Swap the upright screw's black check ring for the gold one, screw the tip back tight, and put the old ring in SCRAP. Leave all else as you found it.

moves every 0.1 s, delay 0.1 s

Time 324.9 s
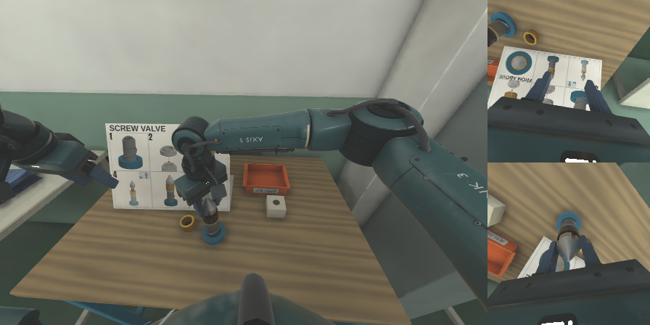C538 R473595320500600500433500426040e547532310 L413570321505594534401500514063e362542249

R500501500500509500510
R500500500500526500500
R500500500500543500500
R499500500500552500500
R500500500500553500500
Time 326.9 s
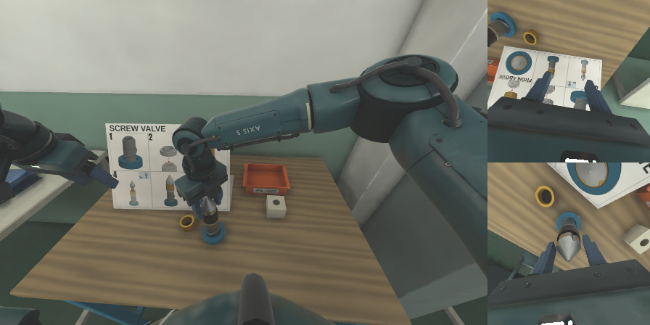C538 R473595320500600500574500567050e544518306 L413570321505594534401500514063e362542249

R500500500500553500500
R500500500500553500500
R500500500500553500500
R500499500500553500500e491485491
R500500500500553500500
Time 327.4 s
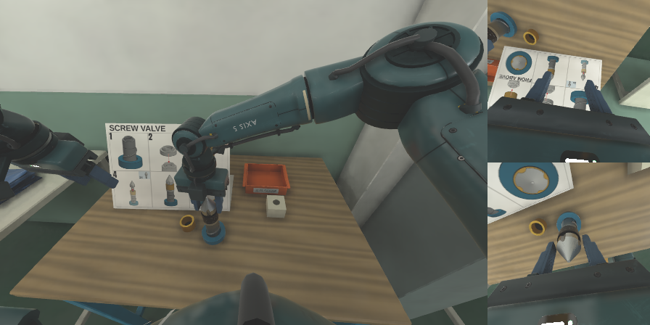C538 R473595320500600500597500476050e541512303 L413570321505594534401500514063e362542249

R500500500500554500500
R500500500500550500500
R500499500500531500500
R500499500500512500500
hold
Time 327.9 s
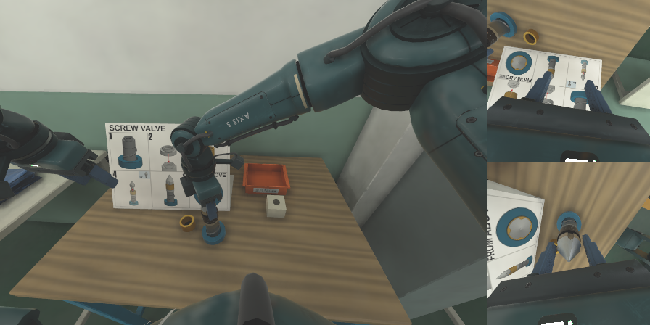C538 R473594320500600501547501412050e536505298 L413570321505594534401500514063e362542249

hold
R500500500500497500479
R500500500500491500500
R500500500500472500500
R500500500500453500500
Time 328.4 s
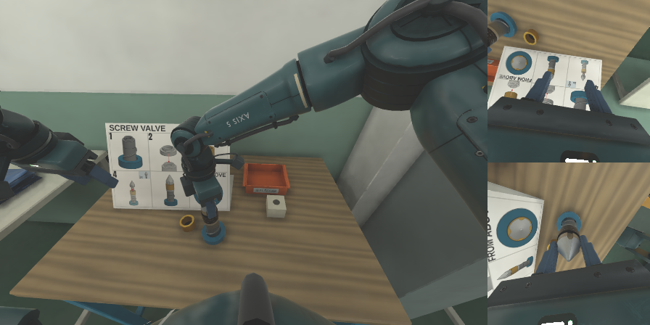C538 R473594320500600501550500413040e537506298 L413570321505594534401500514063e362542249

R500500500500444500500
R500501500500443500500
R500500500500443500500
R499500500500443500500
R499500500500442500500
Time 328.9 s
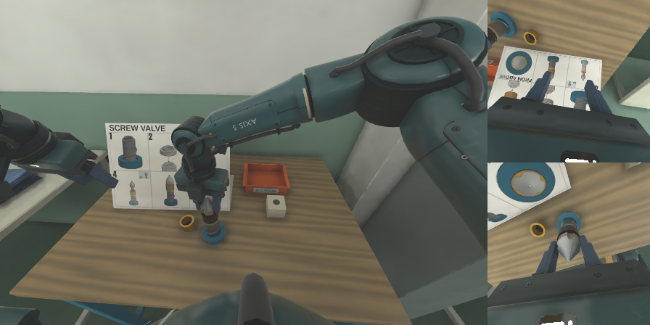C538 R473594320500600501599500490040e541513303 L413570321505594534401500514063e362542249

R500500500500442500500
R500500500500442500500e503510505
R500500500500442500500
R500500500500442500500
R500500500500442500500
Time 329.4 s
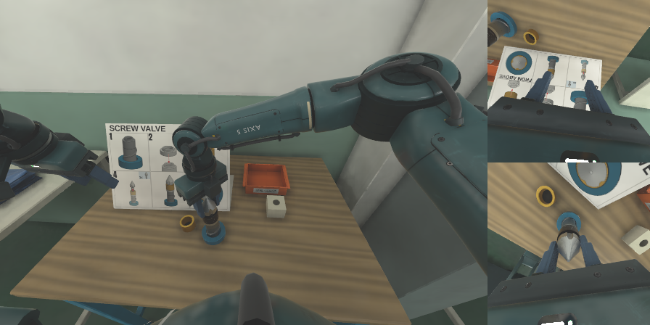C538 R473595320499600500559500581040e544519306 L413570321505594534401500514063e362542249

R500500500500443500500
R499500500500443500500
R499500500500442500500
R499500500500442500500
R499501500500442500500
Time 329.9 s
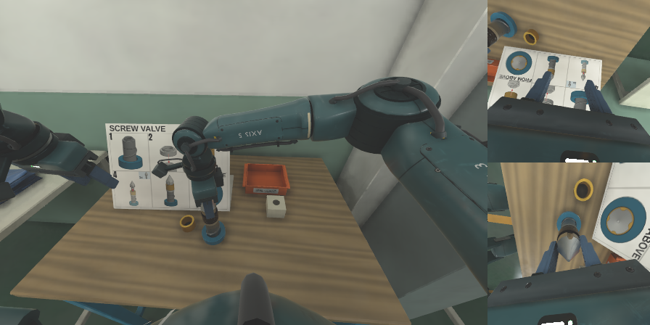C538 R473595320500600499460500592040e546526308 L413570321505594534401500514063e362542249

R500501500500442500500e501505501
R500501500500442500500
R499501500500442500500
R499501500500442500500
R499501500500442500500
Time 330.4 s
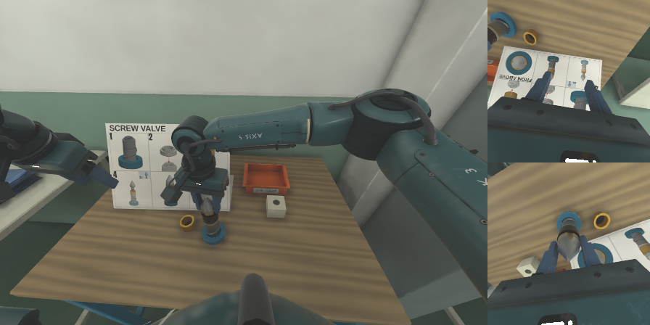C538 R473594320500600499401500511040e546529309 L413570321505594534401500514063e362542249

R499501500500443500500
R499501500500446500500
R499501500500465500500
hold
hold
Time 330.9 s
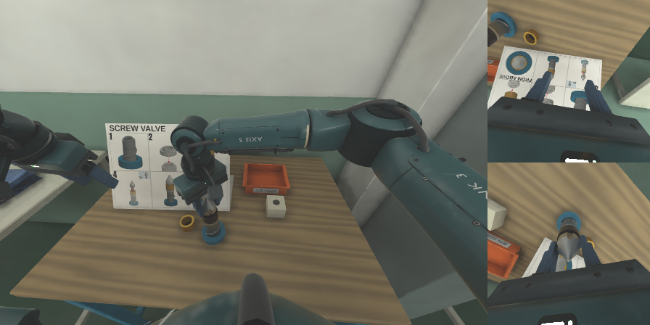C538 R473594320501600500431500428040e547533310 L413570321505594534401500514063e362542249

R499501500500500500500
hold
R499501500500501500515
R499501500500503500510
R499501500500509500500
R500500500500528500500
